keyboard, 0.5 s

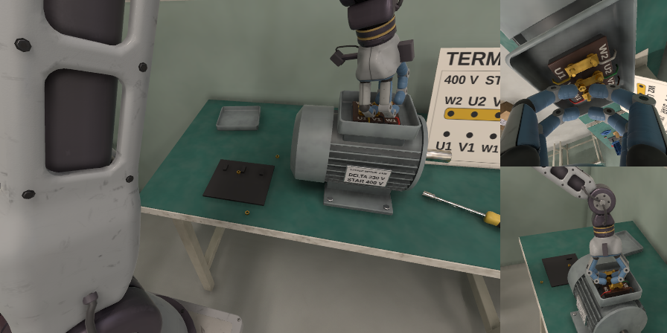R 259 299 474, 36 93 -2, 57 -20 80, 14, tips 19 -15 130, 18 15 131, -18 14 130, -18 -14 130. Base. Camera 535, -5 68 73, 100 7 0

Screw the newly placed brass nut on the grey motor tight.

> d2 r1 w13 q42
